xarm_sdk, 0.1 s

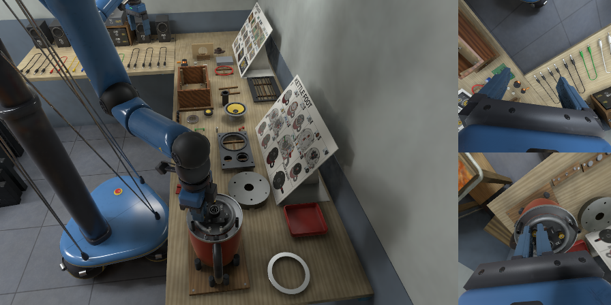R 71 -686 217, 0 -1 -100, 85 52 0, 13. L 520 309 271, 0 0 -100, -16 99 0, 94. Base. Camera -157 -1033 841, 49 51 -70, 72 -69 0
right.set_servo_cartesian([71.5, -686.1, 217.5, -179.8, 0.2, 121.5])
right.set_gripper_position(119)
left.set_servo_cartesian([520.1, 309.2, 270.7, -180.0, 0.0, -170.8])
left.set_gripper_position(850)
base.move(0.0, 0.0, 0.0)

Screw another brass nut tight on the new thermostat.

right.set_servo_cartesian([71.1, -690.7, 221.8, -179.8, 0.0, 148.8])
left.set_servo_cartesian([520.3, 308.8, 270.7, -180.0, -0.1, -170.8])
base.move(0.0, -0.1, 0.0)
